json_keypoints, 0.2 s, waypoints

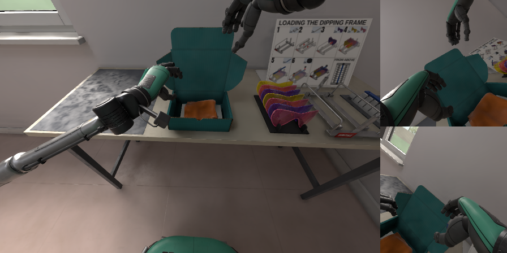R 604 -79 288, 40 24 -88, 84 30 46, 49, tips 15 15 125, 21 79 125, 4 79 125, -12 79 122, -28 81 110. L 580 77 159, 70 -34 -63, -59 21 -78, 49, tips 15 -15 124, 21 -79 126, 4 -79 125, -12 -79 122, -28 -82 109. Base. Head 3 34. Camera 192 5 392, 67 5 -74, 6 -100 -1
{"right": {"points": [555.9, -107.5, 394.4, 575.5, -89.2, 272.4, 633.0, -68.7, 304.2], "thumb": [15.3, 14.8, 124.7], "index": [21.2, 78.7, 125.4], "middle": [4.3, 78.6, 125.2], "ring": [-12.4, 79.1, 122.1], "little": [-27.7, 81.1, 109.6]}, "left": {"points": [495.9, 117.9, 234.1, 559.4, 84.8, 131.7, 600.5, 70.0, 185.4], "thumb": [15.1, -14.6, 124.3], "index": [21.5, -78.8, 125.5], "middle": [3.7, -78.7, 124.9], "ring": [-12.2, -79.5, 121.8], "little": [-27.7, -81.8, 108.7]}, "base": [0.0, 0.0, 0.000], "head": [0.058, 0.594]}

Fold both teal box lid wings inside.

{"right": {"points": [556.3, -102.3, 394.3, 577.2, -85.1, 272.4, 633.9, -63.0, 304.8], "thumb": [15.5, 14.5, 124.6], "index": [21.1, 78.4, 125.4], "middle": [4.3, 78.5, 125.2], "ring": [-12.4, 79.0, 122.1], "little": [-27.7, 81.2, 109.5]}, "left": {"points": [495.0, 114.9, 232.0, 559.4, 81.4, 130.3, 599.6, 65.3, 184.9], "thumb": [15.2, -14.7, 124.3], "index": [21.4, -79.0, 125.6], "middle": [3.7, -78.5, 124.9], "ring": [-12.2, -79.3, 121.8], "little": [-27.1, -82.5, 108.1]}, "head": [0.060, 0.593]}
